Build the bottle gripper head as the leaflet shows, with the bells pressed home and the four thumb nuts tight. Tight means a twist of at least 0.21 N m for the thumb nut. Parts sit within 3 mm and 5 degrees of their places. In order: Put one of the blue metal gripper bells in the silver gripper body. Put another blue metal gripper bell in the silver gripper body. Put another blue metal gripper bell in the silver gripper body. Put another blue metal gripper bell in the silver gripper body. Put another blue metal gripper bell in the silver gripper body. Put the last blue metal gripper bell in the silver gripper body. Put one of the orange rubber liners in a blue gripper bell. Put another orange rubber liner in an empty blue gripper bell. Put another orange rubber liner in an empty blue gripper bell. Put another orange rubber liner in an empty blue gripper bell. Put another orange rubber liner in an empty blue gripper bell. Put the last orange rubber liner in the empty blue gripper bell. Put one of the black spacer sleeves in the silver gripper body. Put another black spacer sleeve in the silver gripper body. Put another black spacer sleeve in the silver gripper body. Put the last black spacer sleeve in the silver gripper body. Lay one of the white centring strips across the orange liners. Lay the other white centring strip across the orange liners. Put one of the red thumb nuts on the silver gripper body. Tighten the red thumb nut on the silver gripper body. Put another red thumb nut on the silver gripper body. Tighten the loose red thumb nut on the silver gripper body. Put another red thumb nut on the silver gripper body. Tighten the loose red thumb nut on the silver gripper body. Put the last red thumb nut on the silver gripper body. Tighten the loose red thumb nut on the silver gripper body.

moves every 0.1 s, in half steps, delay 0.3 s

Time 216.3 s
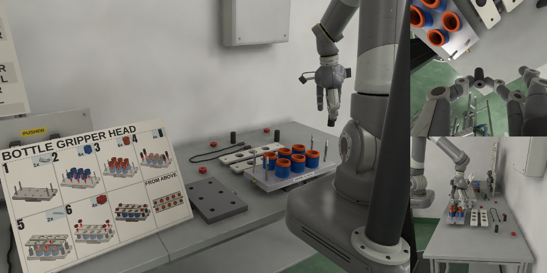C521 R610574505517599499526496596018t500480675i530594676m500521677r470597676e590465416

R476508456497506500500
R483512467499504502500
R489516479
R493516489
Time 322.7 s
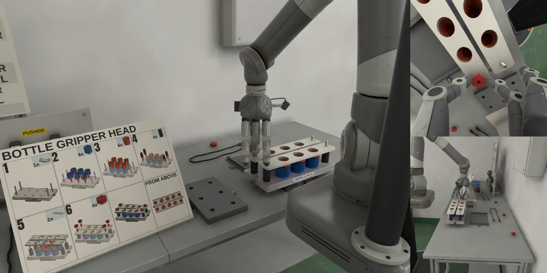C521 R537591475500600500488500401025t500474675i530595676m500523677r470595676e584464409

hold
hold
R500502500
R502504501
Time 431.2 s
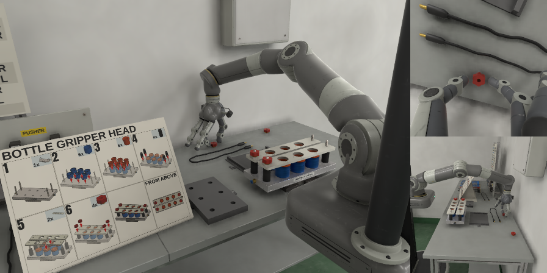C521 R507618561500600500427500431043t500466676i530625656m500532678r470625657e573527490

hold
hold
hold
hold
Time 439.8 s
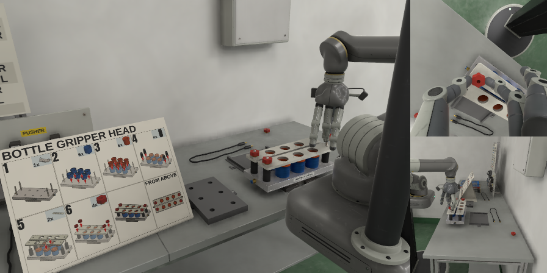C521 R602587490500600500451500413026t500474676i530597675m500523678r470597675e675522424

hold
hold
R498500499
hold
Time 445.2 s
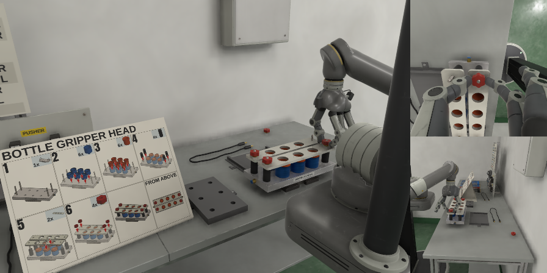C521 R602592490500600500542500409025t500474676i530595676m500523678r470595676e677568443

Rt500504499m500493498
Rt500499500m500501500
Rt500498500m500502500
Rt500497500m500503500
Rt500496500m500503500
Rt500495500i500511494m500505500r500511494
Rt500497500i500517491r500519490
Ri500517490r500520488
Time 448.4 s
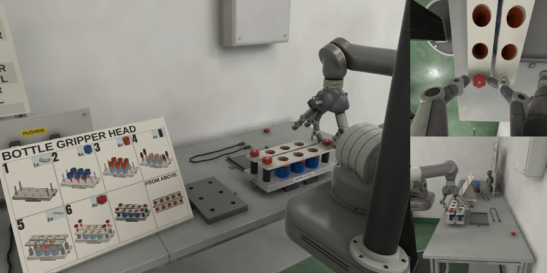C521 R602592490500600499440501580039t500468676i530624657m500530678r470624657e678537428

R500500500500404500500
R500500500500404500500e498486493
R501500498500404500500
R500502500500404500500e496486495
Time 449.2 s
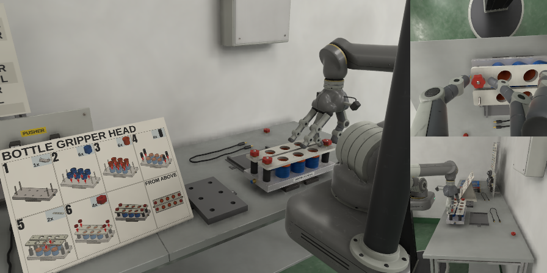C521 R602592490500600500415500447039t500468676i530624657m500530678r470624657e676530425

R500500500500464500500
hold
hold
Rt500503500m500497500
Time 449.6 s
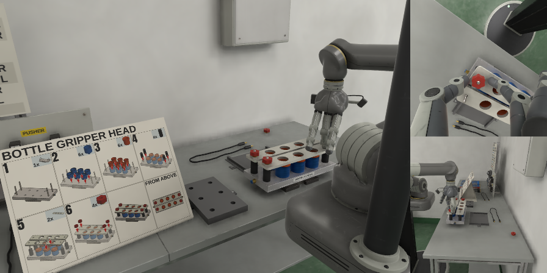C521 R602593490500600500450500414039t500468676i530624657m500530678r470624657e675528424

Rt500505500m500494500
Rt500505500
Rt500505500m500494500
Rt500501500m500494500
Rm500498500
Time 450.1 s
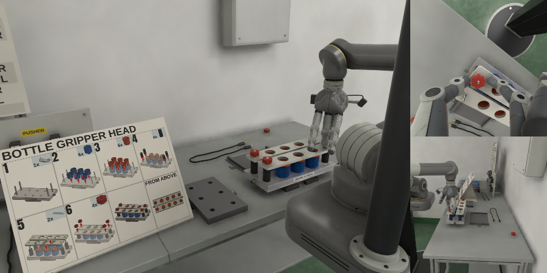C521 R602593490500600500450500413032t500471676i530624657m500527678r470624657e675528424

Rt500505498i500498501m500493497r500498501
Rt500510497i500493506m500487495r500493506
Rt500513496i500493506m500482493r500492506
Ri500492506r500492506
Ri500492506r500492506
Ri500492506r500492505
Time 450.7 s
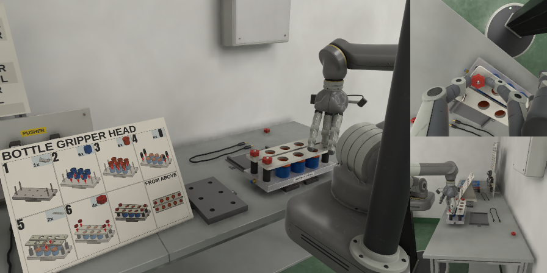C521 R602593490500600500450500414026t500473676i530621660m500523678r470620660e675528424

Ri500492505r500492505
Ri500492505r500492505
R498500499500518500500i500492505r500492504e505508504
R498500499500542500500i500492505r500492504
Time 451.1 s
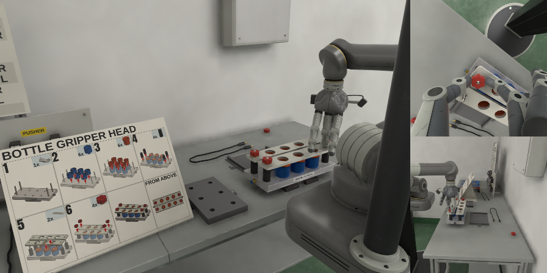C521 R602593490500600500450500414025t500474676i530611668m500523678r470610668e675528424

R498500499500566500500i500493504r500493504e507526511
R498498499500586500500e509532512
R500500497500594500500r500496503
R498500499500596500500e505518509
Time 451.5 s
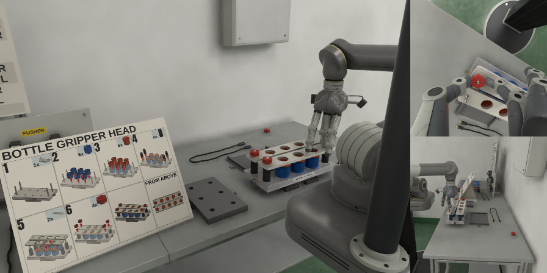C521 R602593490500600500427500432025t500474676i530600674m500522678r470600673e676531426

R498500499500598500500
R498500499500598500500e504522511
R498500499500596500500
R498500499500596500500e503522510
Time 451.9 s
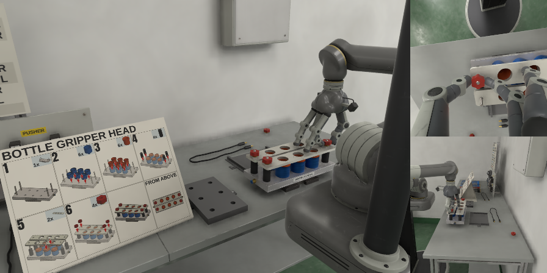C521 R602593490500600500401500490025t500474676i530598675m500522678r470596676e678535427

R498498499500596500500
R498498499499596502500e503524512
R500500497499598502500
R500500497500598500500e502528514
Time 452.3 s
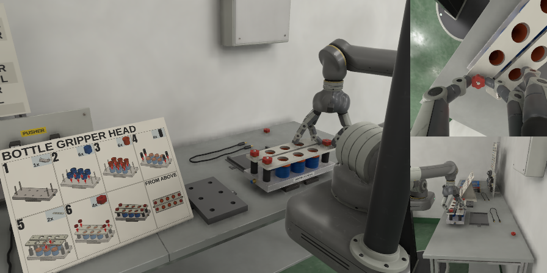C521 R602593490500600500420500560025t500474676i530598675m500522678r470596676e678540430

R498500499500600500500
R498500499500600500500e501530516
R501500498498602499500
R498500499499602502500e499532517
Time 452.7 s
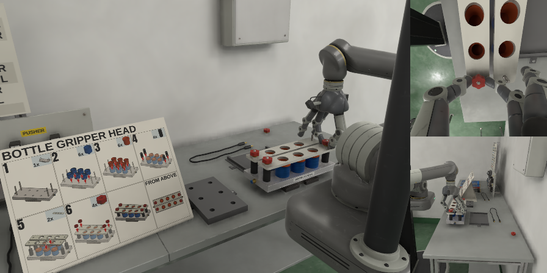C521 R602593490500600500482500598025t500475676i530598675m500523678r470596676e679546432

R498500499500602500500
R498500499500602500500e497534518
R498500499500604500500
R500500500500604500500e495538519
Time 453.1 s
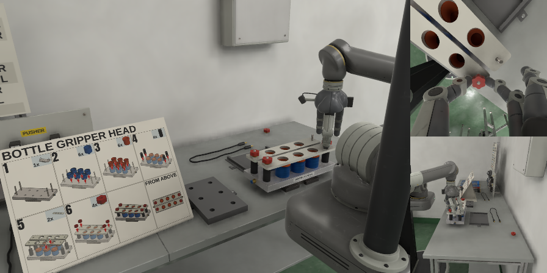C521 R602593490499600500557500582025t500475675i530598675m500523678r470596676e679552435

R500500500498606499500
R500500500500606500500
R501500498500606500500
R501498498500606500500
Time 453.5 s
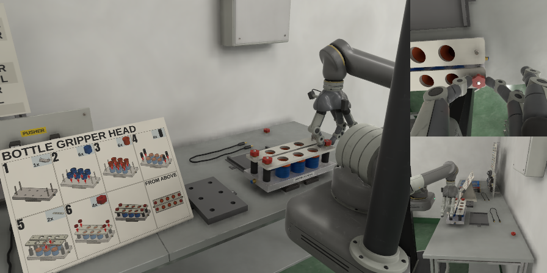C521 R602593490500600500599500516025t500475675i530598675m500524678r470596676e678560439

R500498497500606500500
R500500497500594500500
R498500499500572500500
R498498499500544500500
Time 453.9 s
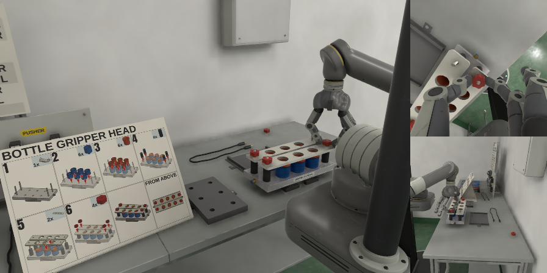C521 R602593490500600500579500439025t500475676i530598675m500523678r470596676e677566442

R498498499500518500500
hold
hold
Rt500508497i500499500m500486495r500499500
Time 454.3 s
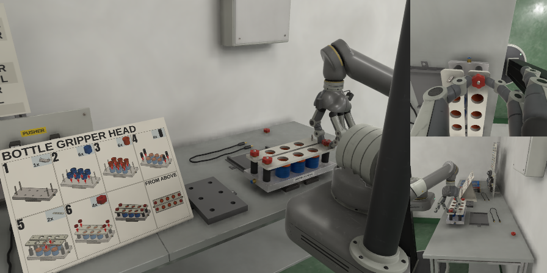C521 R602593490500600501542501409025t500474676i530598675m500523678r470596676e676569443

Rt500503499m500495499
Rt500499500i500501500m500501500r500501500
Rt500498500i500501500m500502500r500501500
Rt500497500m500503500
Rt500496500m500504500
Rt500495500i500513492m500505500r500514492
Rt500497500i500519488r500517490
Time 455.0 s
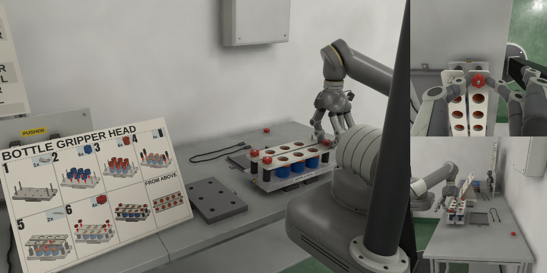C521 R602593490500600500542500409029t500472676i530598675m500525678r470596676e676569443

Ri500519487r500516490
Ri500513490r500515489
R500500500500498500500i500509493r500512490
R500500500500480500500r500509493e506476489
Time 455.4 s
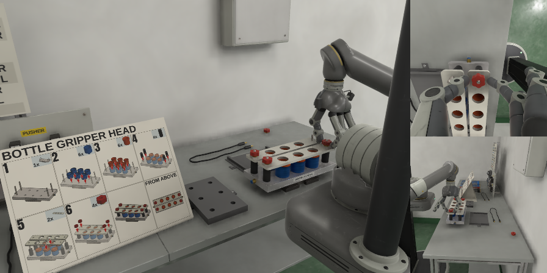C521 R602593490500600501542501409038t500468676i530613667m500530678r470609669e676569443

R500498500500456500500i500503497r500505496
R501496498500430500500i500501499
R500496500500410500500
R498496499500402500500e504464485
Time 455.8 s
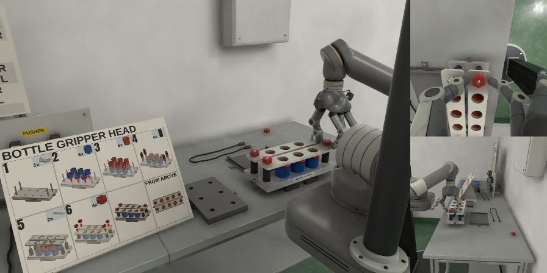C521 R602592490500600500557500418039t500468676i530624658m500530678r470624657e677565442

R497496500500402500500
R499498502500402500500e504470485
R500500500499402502500
R501500498499408502500e503480487
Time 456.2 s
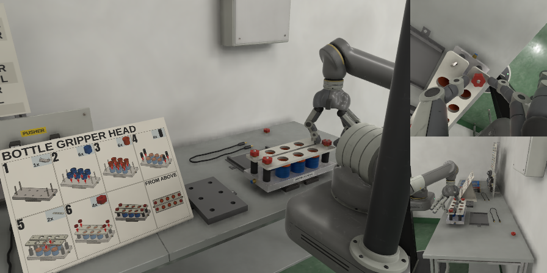C521 R602592490500600500594500467039t500468676i530625657m500530678r470624657e678556438

R501498498500416500500e502488491
R500498500502414501500
R500500500500406500500e501474486
R500500500500402500500
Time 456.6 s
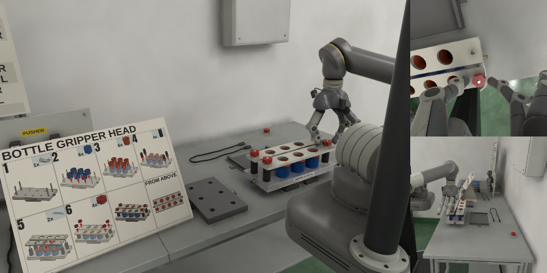C521 R602592490500600500592500538039t500468676i530624657m500530678r470624657e679551436

R499500502500402500500e500472487
R500498500500402500500
R501500498499402502500e499476484
R501500498499402502500
